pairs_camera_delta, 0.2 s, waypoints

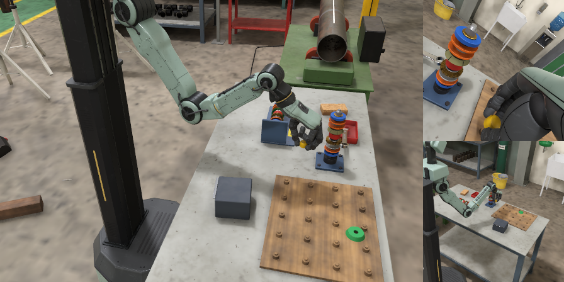R 310 6 1313, 2 83 56, 93 19 -31, 16, tips 20 37 148, 31 71 150, 8 73 150, -13 52 68. Base. Camera 894, -2 -83 -56

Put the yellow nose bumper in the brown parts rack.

position x=-25 y=+45 z=+11 rotation rx=+0.1 ry=+2.1 rz=+1.4 grip=-15 thumb thumb_x=+2 thumb_y=+22 thumb_z=-7 index index_x=-2 index_y=-11 index_z=-4 middle middle_x=+0 middle_y=-11 middle_z=-4 ring ring_x=+0 ring_y=+0 ring_z=+0 | base forward=+0 left=+0 turn_left=+0.0
